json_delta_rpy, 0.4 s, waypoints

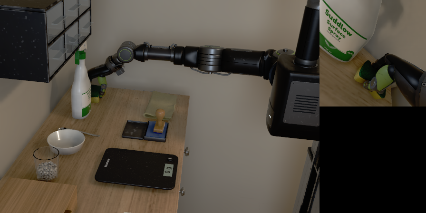R 734 -260 25, 10 -1 -99, 99 -4 10, 44, tips 17 19 113, 25 78 114, 6 81 114, -11 80 112, -28 79 98. Camera 365 1188 713, 7 -89 -44, -99 -11 6

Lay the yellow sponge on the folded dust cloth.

{"arm": {"position": {"x": -0.1, "y": -0.1, "z": 4.0}, "rotation": {"roll": -0.2, "pitch": -0.1, "yaw": -0.1}, "grip": 0.35, "thumb": {"thumb_x": 0.0, "thumb_y": 3.6, "thumb_z": 0.0}, "index": {"index_x": 0.0, "index_y": -0.4, "index_z": 0.0}, "middle": {"middle_x": 0.0, "middle_y": -4.9, "middle_z": 0.1}, "ring": {"ring_x": 0.0, "ring_y": -7.1, "ring_z": 0.1}, "little": {"little_x": 0.2, "little_y": -5.2, "little_z": 1.3}}}
